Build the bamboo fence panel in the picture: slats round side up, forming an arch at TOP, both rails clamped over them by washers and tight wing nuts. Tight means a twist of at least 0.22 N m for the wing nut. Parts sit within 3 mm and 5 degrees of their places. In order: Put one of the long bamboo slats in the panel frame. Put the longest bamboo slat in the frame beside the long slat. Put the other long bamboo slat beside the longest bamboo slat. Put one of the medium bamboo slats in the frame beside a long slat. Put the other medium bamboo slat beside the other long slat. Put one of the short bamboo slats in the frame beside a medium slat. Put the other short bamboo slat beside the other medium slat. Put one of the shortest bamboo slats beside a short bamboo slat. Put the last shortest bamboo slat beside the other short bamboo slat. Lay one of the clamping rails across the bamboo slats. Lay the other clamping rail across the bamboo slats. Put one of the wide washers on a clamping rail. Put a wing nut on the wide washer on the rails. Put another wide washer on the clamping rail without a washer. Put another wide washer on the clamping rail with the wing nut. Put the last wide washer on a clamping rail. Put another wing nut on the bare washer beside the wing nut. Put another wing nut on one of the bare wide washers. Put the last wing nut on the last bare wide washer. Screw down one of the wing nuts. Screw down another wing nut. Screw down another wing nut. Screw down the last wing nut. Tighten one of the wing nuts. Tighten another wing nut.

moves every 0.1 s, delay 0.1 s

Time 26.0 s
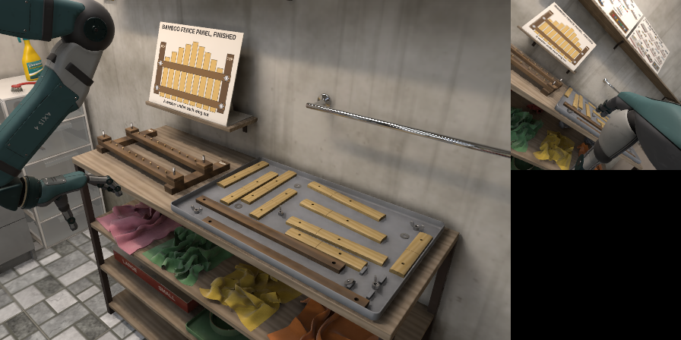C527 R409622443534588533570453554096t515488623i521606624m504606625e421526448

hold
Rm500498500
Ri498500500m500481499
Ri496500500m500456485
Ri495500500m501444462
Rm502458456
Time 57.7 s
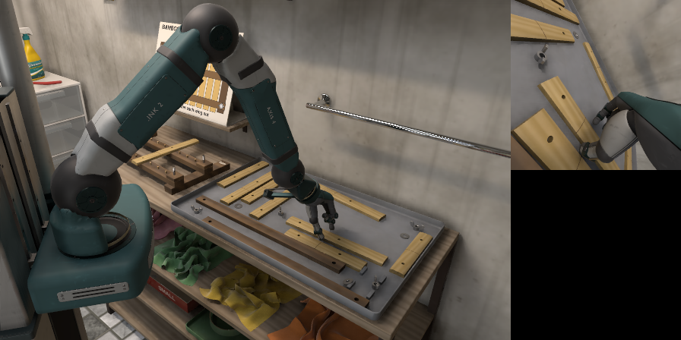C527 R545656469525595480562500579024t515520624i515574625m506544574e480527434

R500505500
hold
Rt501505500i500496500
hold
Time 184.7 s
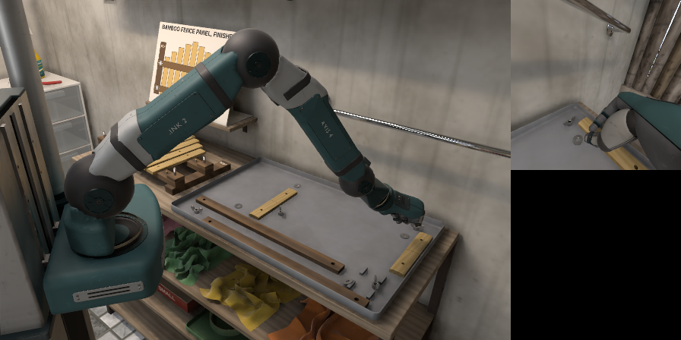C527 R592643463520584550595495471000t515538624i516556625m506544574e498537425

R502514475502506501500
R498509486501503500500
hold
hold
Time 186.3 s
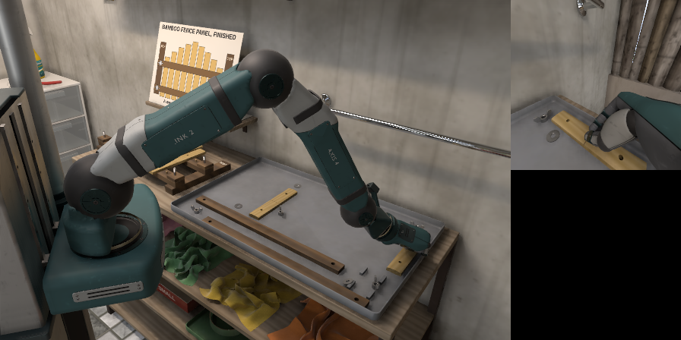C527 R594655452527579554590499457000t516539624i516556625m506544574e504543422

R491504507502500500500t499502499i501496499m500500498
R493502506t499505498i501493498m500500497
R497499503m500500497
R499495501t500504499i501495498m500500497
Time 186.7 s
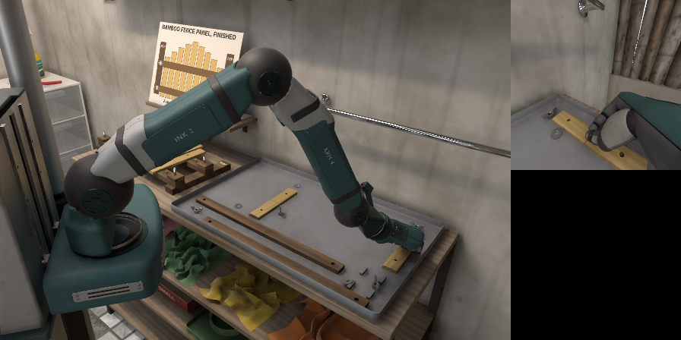C527 R592655454527578556590500457000t516542623i517554625m506544572e503543423

R500490500
R500487500t500497501i500502500m500500499
R501486500t499485501i498514501m500500502
R500491500t499477501i498521501m500499503
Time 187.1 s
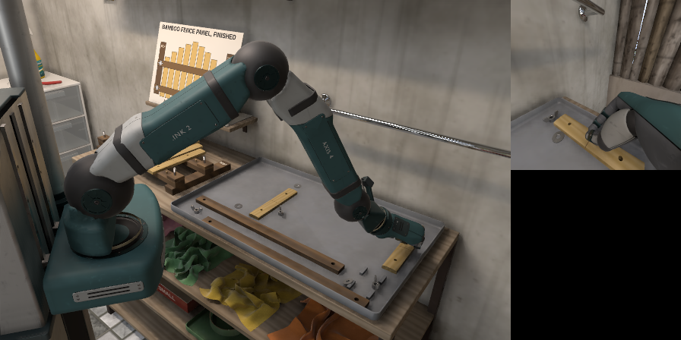C527 R591651454527578556590500457000t516541623i517554624m506544570e501540423

R500496499i499519501m500499503
Rt500488500m500500502
hold
hold
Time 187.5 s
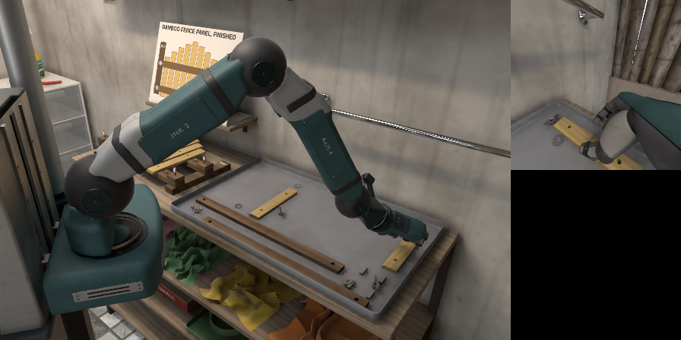C527 R592649454527578556590500457025t515519624i515575626m506543574e500539422

hold
R500500501
hold
R499500501
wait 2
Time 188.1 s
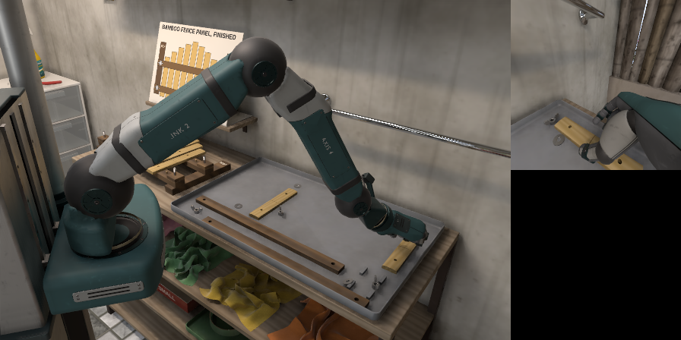C527 R591649454527578556590500457026t515518624i515575626m506543574e500539422

hold
R502507500499499500500
R503515500498499501500
R503518500
R501515499
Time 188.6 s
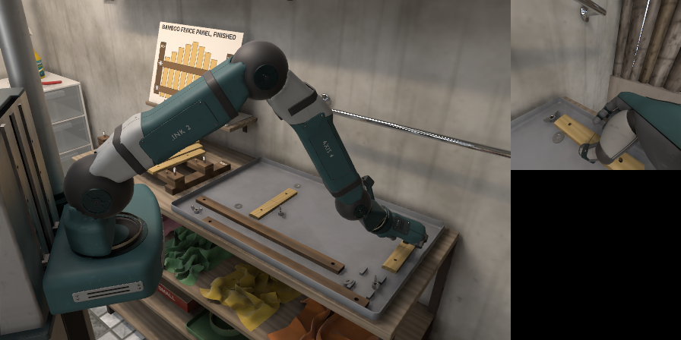C527 R592651454526579555591500458026t515518624i515575626m506543574e502541423

R500510499
R500507500
R500504500
R500502500
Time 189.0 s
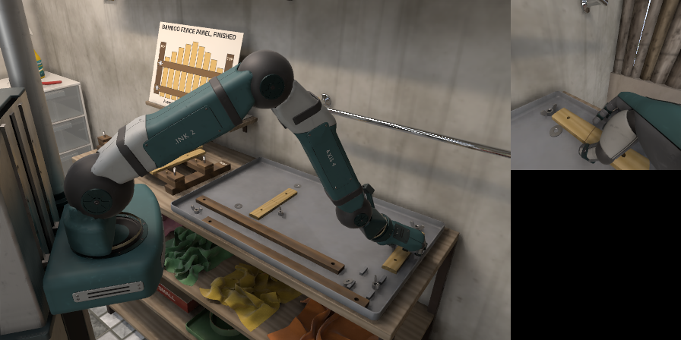C527 R592657454525580555591500458026t515518624i515575626m506543574e504544423

Rt500505501i500494500
Rt499505500
hold
Rt499506500i500494500
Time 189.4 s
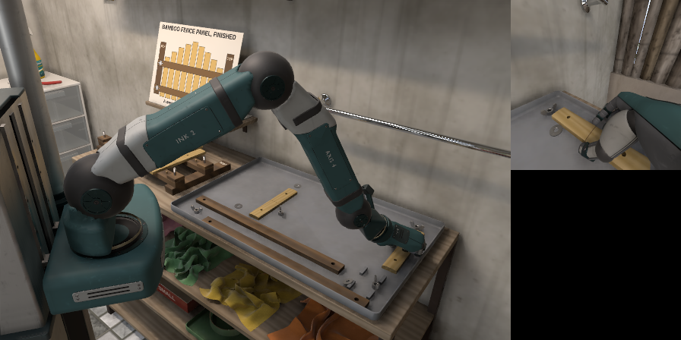C527 R592657454525579555591500458022t516520625i516572626m506543574e504544423

Rt499504499i500494499
R500500500t500511498i501488497m500500497
R500497500t501518495i502482494
R500492500t501519495i502482494m500500497
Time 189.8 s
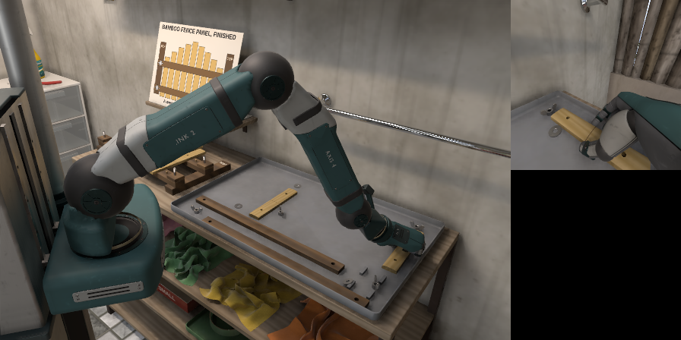C527 R592657454525580555591500458020t516522625i516570626m506544573e504544423

R500486500t501514497i501487497m500500497
R500482500t501509499i501492499m500500497
R499479499m500500497
R492473493i501491498m500500497
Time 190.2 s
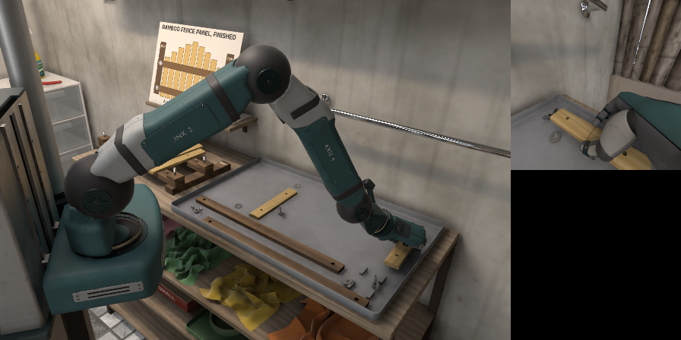C527 R592652454525580555591500458019t516523624i515570625m506544569e502541423

R486469487500501500500m500500497
R484470490
R488477498t500511498i501489498m500500497
R493487502t501513497i502487497
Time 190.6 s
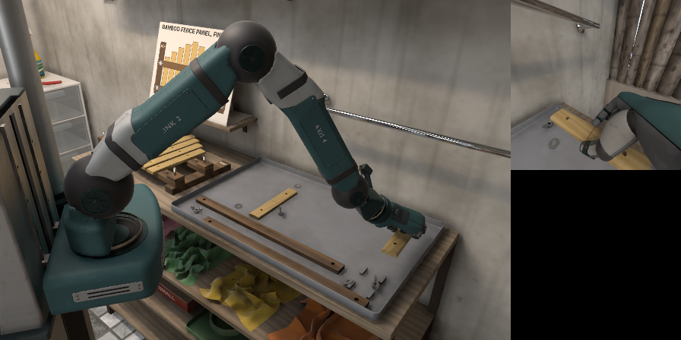C527 R588641450527580555590500457019t516522625i515570625m506544566e495531420

Rt501511498i502489498m500501498
Rt501509498i501491498
Rm500501499
R500500500
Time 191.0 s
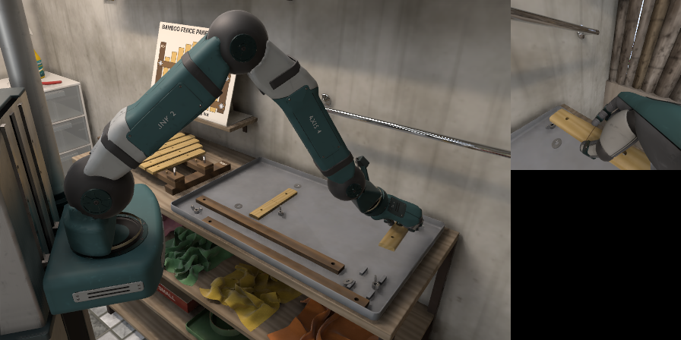C527 R586637451526580555590500457019t515523625i515570626m506544563e492528420

B500500496
B500500487
B500500475
R501500499 B500500464
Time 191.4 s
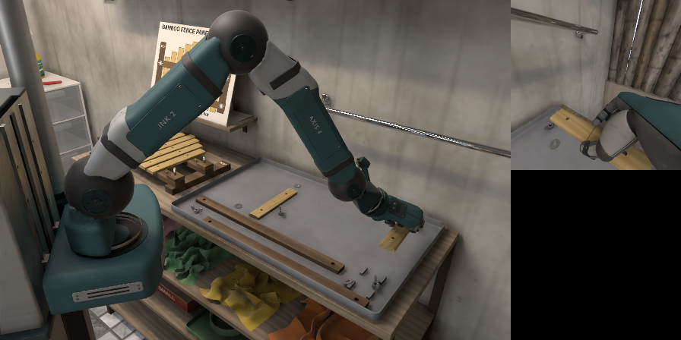C527 R587637449527580554590500456020t515522624i515570626m506545563e493528419

B500500454
R500500499 B500500446
B500500438
R500499499 B500500431
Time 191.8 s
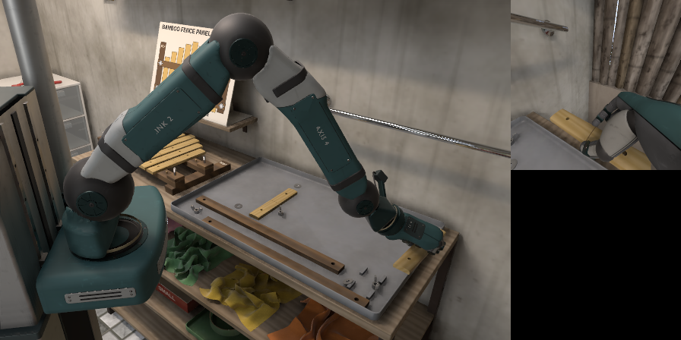C527 R591637427533580550584500445020t515522624i515570626m506545563e494528409

R500499499500500500500 B500500425
B500500421
R500500499 B500500418
B500500416
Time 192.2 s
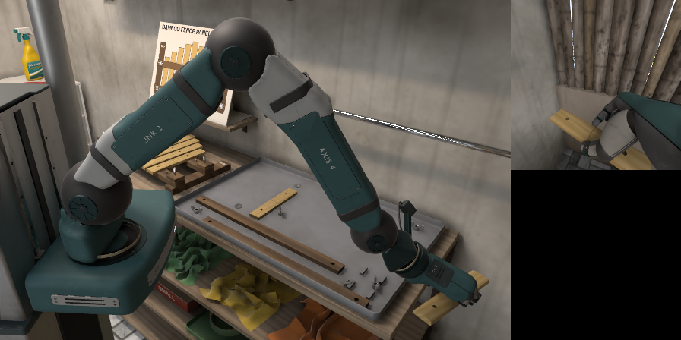C527 R593637390543580542570500429020t515522624i515570625m506545563e494528393

B500500415
B500500416
B500500418
B500500422
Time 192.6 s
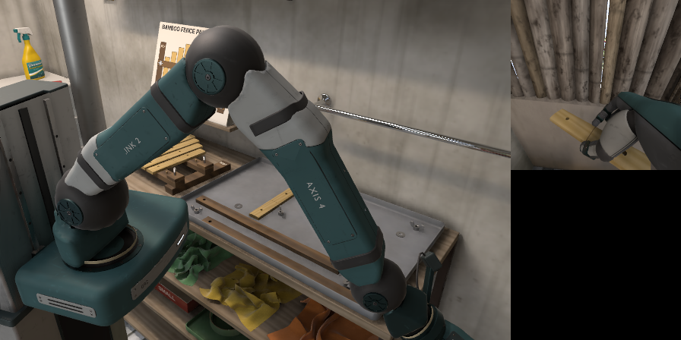C527 R585637348552580531551500414020t515522624i515570626m506545563e490528374

B500500426
B500500431
B500500439
B500500447
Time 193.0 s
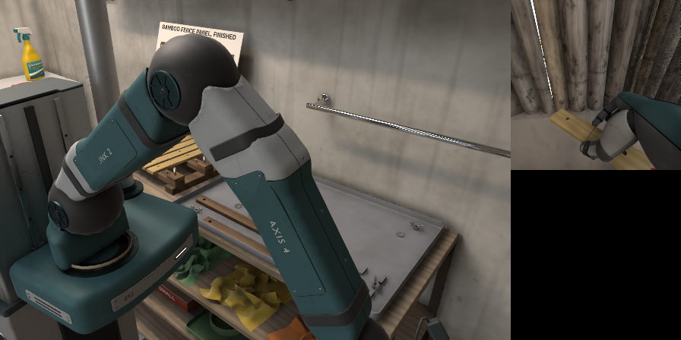C527 R572637317557580520534500406020t515522624i515570625m506545563e482528360

R500500501 B500500456
B500500466
B500500476
B500500486
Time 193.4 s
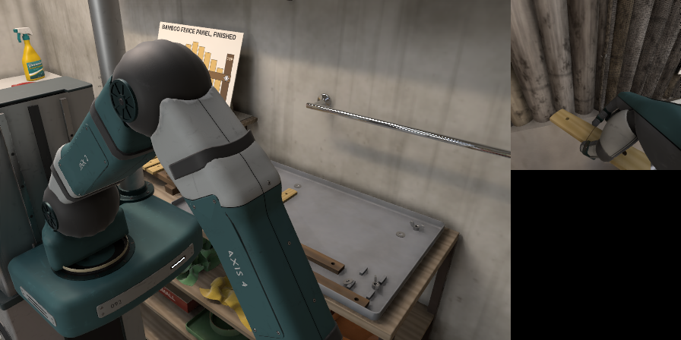C527 R557637294559580511519500402020t515522624i515570625m506545563e476528351

R501500501
B496500500
B492500501
B486500501
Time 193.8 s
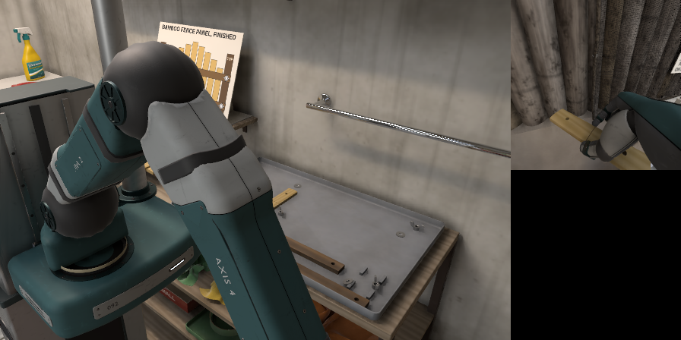C527 R554638291560580510516500401020t515522624i515570625m506545563e475528350

B482500501
B477500501
B473500500
B468500500
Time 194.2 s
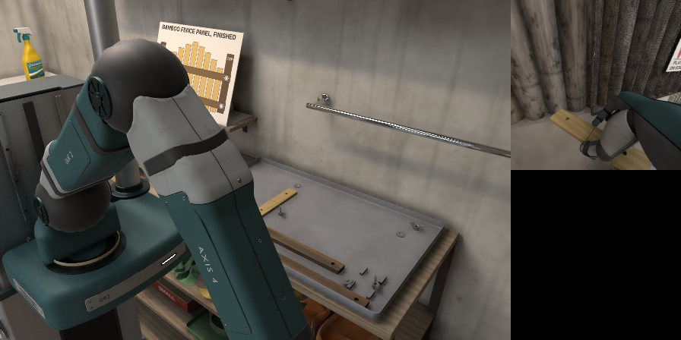C527 R549638296560580510516500401020t515522624i515570625m506545563e470528355

B463500500
B459500500
B455500500
B451500500
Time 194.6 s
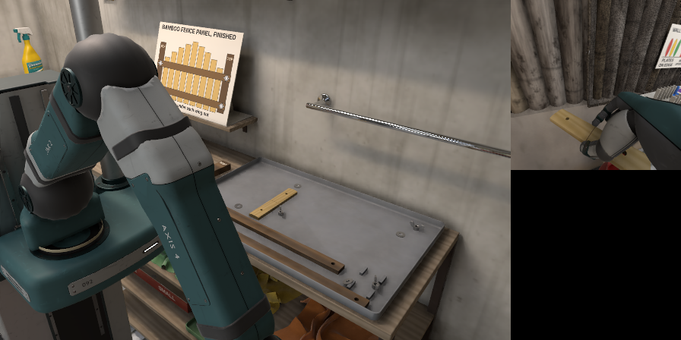C527 R539638304560580510516500401020t515522624i515570625m506545563e458528364

B447500500
B444500500
B441500501
B437500501
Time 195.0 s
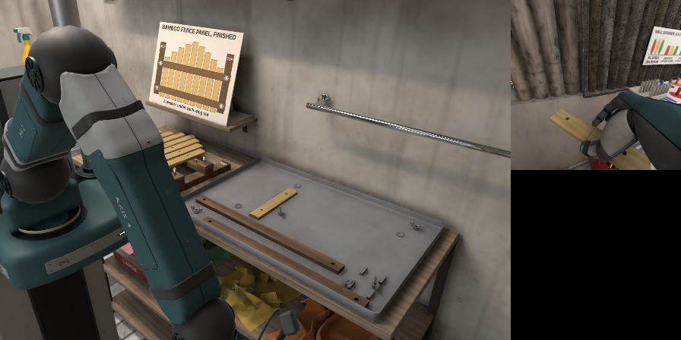C527 R521637319560580510516500401020t515522624i515570625m506545563e442528378

B434500500
B432500500
B429500500
B427500500
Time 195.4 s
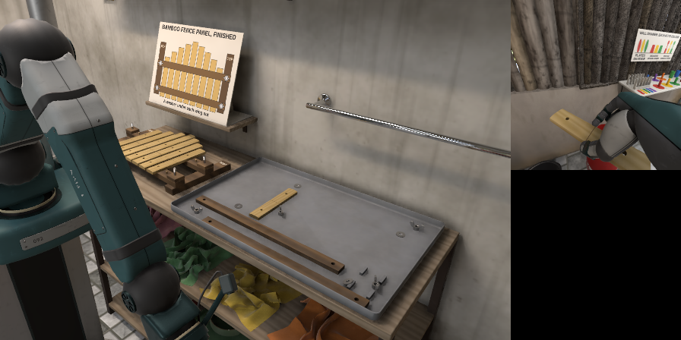C527 R501638336560580510516500401020t515522624i515570625m506545563e421528395

B425500500
B424500500
B422500501
B422500500
